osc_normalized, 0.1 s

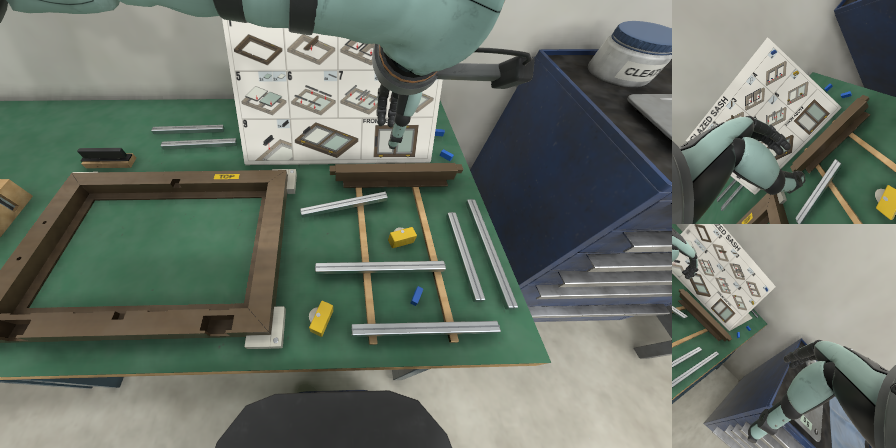R 366 -418 348, 0 0 -100, 100 0 0, 81, tips 13 -10 103, 18 89 104, 3 89 105. L 498 -89 196, -1 1 -100, -100 0 1, 34, tips 13 -18 104, 18 -63 105, 3 -67 105. Base. Camera 183 -3 431, 56 -2 -83, -3 -100 0

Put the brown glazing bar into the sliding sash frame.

[0.000, 0.000, 0.000, 0.000, 0.000, 0.000, -1.00, 0.000, 0.000, 0.000, 0.000, 0.000, 0.000, 0.000, 0.000, 0.000, 0.080, -0.038, -0.116, 0.000, 0.000, 0.000, 0.14, -0.011, 0.083, 0.009, 0.000, -0.049, 0.004, 0.000, -0.019, 0.011, 0.000, 0.000, 0.000]
